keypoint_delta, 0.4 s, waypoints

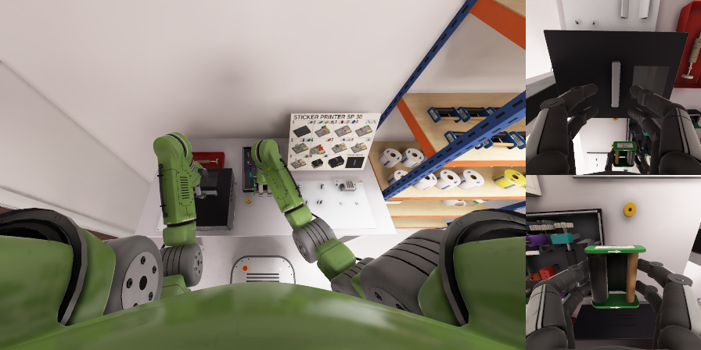R 8 720 358, 0 100 0, 3 0 -100, 61, tips 18 -38 146, 18 39 146, -18 38 146, -18 -39 146. L -251 640 310, 0 100 0, 0 0 100, 46, tips 18 31 147, 18 -31 147, -18 -31 146, -18 31 147. Base. Head 0 60. Camera 827, 0 87 50, 100 0 0

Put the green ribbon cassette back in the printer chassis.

R491496566500500486503500516t500519496i500472493m500472493r500528493 L500500500500501505500501496t500499500i500500499m500500500r500500500 B500500500
